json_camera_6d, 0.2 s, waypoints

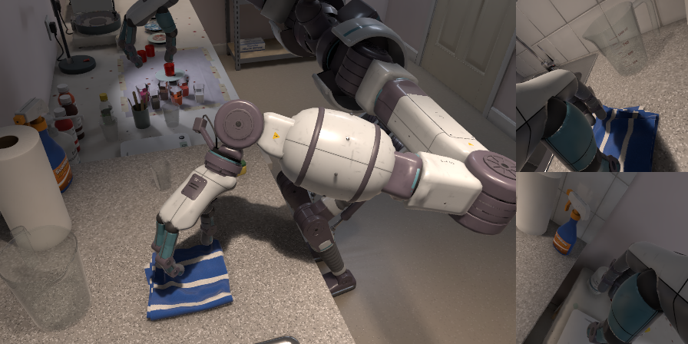R -257 -282 1069, -1 78 63, -96 17 -22, 52, tips 21 22 153, 29 94 155, 6 94 154. L -127 143 798, -3 81 58, 64 -43 64, 63, tips 22 -13 154, 30 -96 155, 6 -96 155. Camera 832, 1 -78 -63
{"right": {"position": [-0.257, -0.282, 1.069], "rotation": [0.274, 0.607, -0.746, -0.962, 0.166, -0.218], "gripper": 0.052, "thumb": [0.021, 0.022, 0.153], "index": [0.029, 0.094, 0.155], "middle": [0.006, 0.094, 0.154]}, "left": {"position": [-0.127, 0.143, 0.798], "rotation": [-0.770, -0.392, 0.504, 0.638, -0.432, 0.638], "gripper": 0.063, "thumb": [0.022, -0.013, 0.154], "index": [0.030, -0.096, 0.155], "middle": [0.006, -0.096, 0.155]}}

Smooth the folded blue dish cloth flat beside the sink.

{"right": {"position": [-0.257, -0.282, 1.069], "rotation": [0.274, 0.607, -0.746, -0.962, 0.166, -0.218], "gripper": 0.052, "thumb": [0.021, 0.021, 0.154], "index": [0.030, 0.094, 0.154], "middle": [0.006, 0.094, 0.154]}, "left": {"position": [-0.135, 0.141, 0.801], "rotation": [-0.654, -0.471, 0.593, 0.756, -0.364, 0.545], "gripper": 0.050, "thumb": [0.022, -0.022, 0.154], "index": [0.030, -0.091, 0.155], "middle": [0.006, -0.091, 0.155]}}
